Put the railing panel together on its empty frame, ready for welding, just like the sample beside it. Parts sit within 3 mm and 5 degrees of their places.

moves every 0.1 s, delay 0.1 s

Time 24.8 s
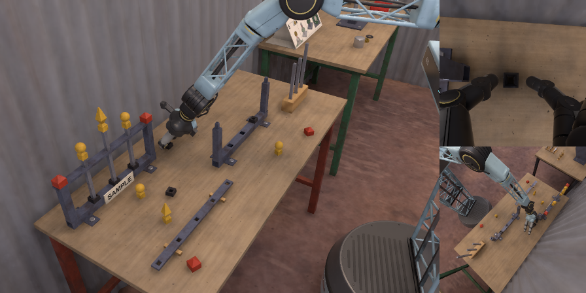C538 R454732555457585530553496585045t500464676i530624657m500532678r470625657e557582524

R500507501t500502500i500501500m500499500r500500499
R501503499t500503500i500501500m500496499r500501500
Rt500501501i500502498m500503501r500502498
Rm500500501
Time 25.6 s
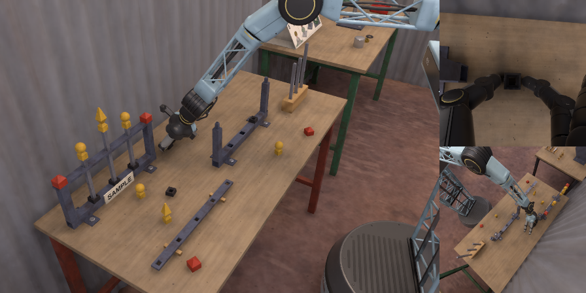C538 R454734555457585530552497585033t500469676i530620661m500525678r470624657e556586524

Rt500505500m500495500
Rt500505500m500494500
Rt500501500m500498500
Rt500505498i500504496m500492497r500500501
Rt500509497i500501500m500486494r500497503
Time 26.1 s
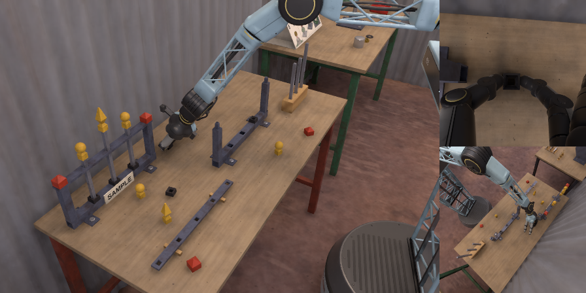C538 R454734555457585530552497585025t500473676i530619662m500521679r470624657e556586524

Rt500513495i500496503m500482492r500493506
Rt500512496i500494505m500483493r500493506
R500499501t500512496i500492506r500492506
R500495500i500492506r500492506
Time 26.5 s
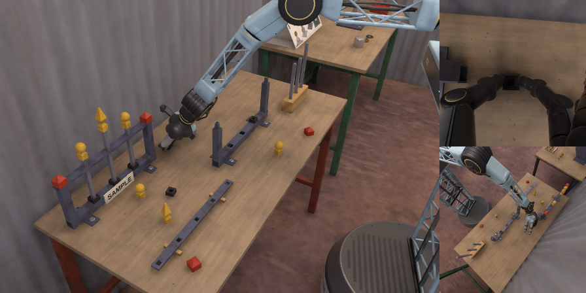C538 R454734555457585530552497585022t500474676i530616664m500519678r470619661e556586524

R500490500t500510497i500493505m500486495r500492506
R500483500t500507498m500491497r500492505
R501480500t500505499i500499500m500493498r500492505
R500485500t500507498m500490497r500492505
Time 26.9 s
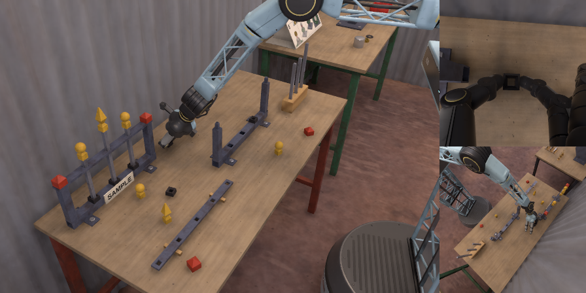C538 R454731555457585530552496585023t500474676i530608671m500520678r470610668e557582525

Rt500508498i500500499m500488496r500492505
Rt500509497i500495503m500486495r500493504
Rt500510497i500492504m500485494
R501498500t500512496m500482493
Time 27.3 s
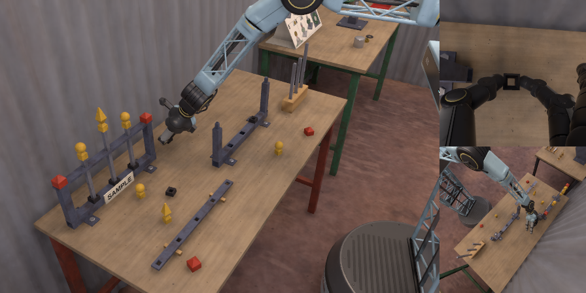C538 R454727555457585530552496585023t500474676i530606671m500520678r470600674e557579525

R508495502500497500500i500495502r500498501e499488487
R516493503501493501500i500495502e498480477
R516493502501493501500e497484472
R512495502500494500500e496492468
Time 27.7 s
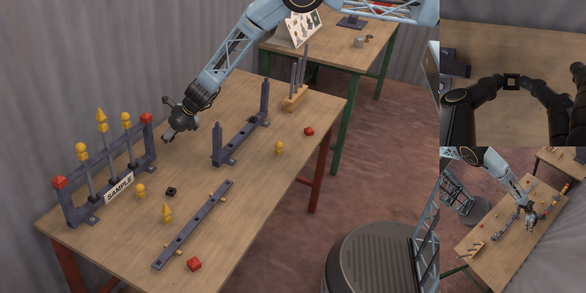C538 R457725556455585528548496588022t500474676i530598675m500519678r470598676e557574520

R513499501500495498500e497496465
R516501501500495497500e497501462
R512496502500495500500e497505460
R507493502500494501500
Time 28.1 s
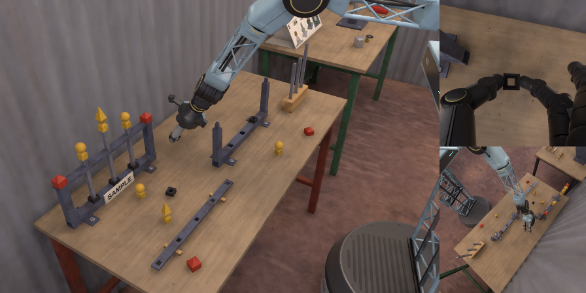C538 R463725557454586524540496591022t500474676i530595676m500519678r470597676e555573505

R508494503501494501500
R514495505501492500500
R524494505500484500500
R532492508500477500500
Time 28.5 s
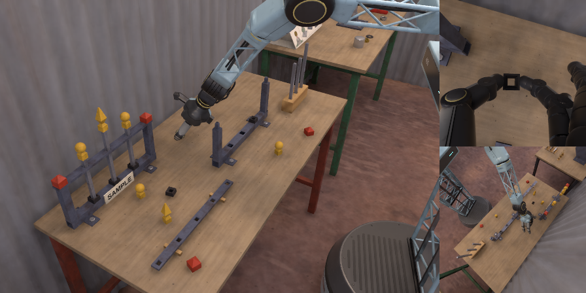C538 R467722558451585519531496595022t500474676i530595676m500519678r470597676e555574494

R535492510501475500500
R534494509500475500500
R533496508500474500500
R533498509500474500500
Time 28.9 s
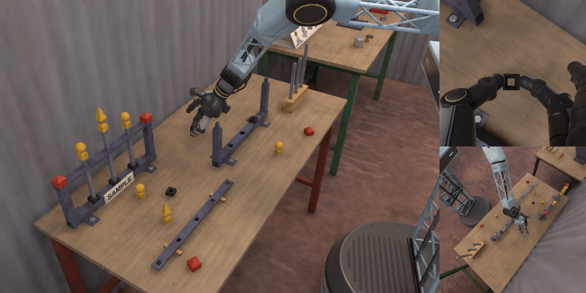C538 R481719561447585502496495600022t500474676i530595676m500519678r470597676e555573493

R533499509499475499500e499505523
R533500508499475499500e499507524
R534500509499474499500e500507525
R535501509499474499500e500509526
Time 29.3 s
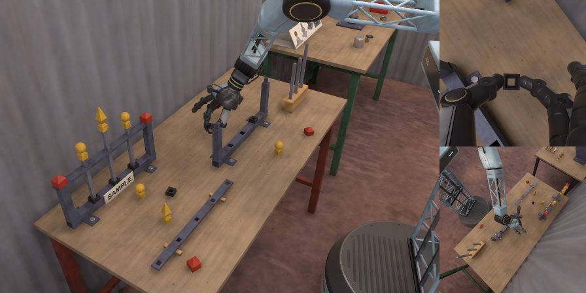C538 R495718564450585482459495591022t500474676i530595676m500519678r470597676e555574501

R537502509499474499500e500511525
R538502509499475499500e501509523
R538503509500477499500e501511523
R537504509500481499500e501510518
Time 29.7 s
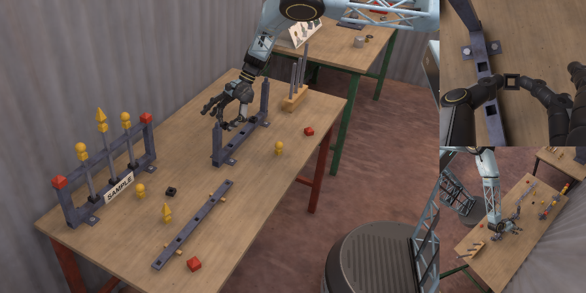C538 R511718567461585465428495569022t500474676i530595676m500519678r470597676e555577511

R533505507499487499500e501508514
R525507505499494499500e501507512
R513510503e500509506
R505510501500499499500e500507504
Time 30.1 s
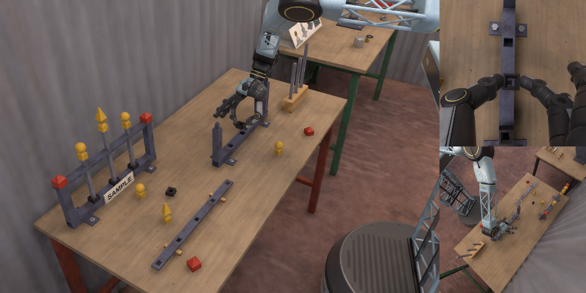C538 R524720570468585458416496554022t500474676i530595676m500519678r470597676e555580516

Re500504503
hold
hold
R500500500500500500500
